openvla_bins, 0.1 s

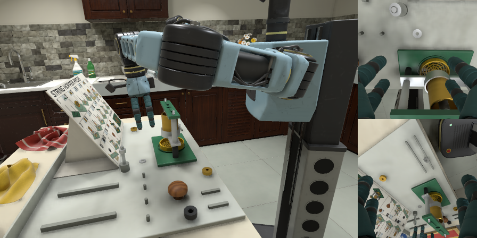R -24 -210 962, -4 99 10, 95 6 -31, 112, tips 18 -66 131, 19 66 131, -19 66 131, -19 -66 131. L -107 -2 650, 13 93 35, -21 -32 92, 80, tips 18 48 131, 19 -49 131, -19 -49 131, -19 49 131. Base. Camera 377, -4 -94 -34

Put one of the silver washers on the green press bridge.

128 128 128 128 128 128 255 128 128 128 128 128 128 128 128 128 128 128 128 128 142 133 128 128 128 132 128 123 123 128 133 123 128 133 123 128 125 123 128 128 128
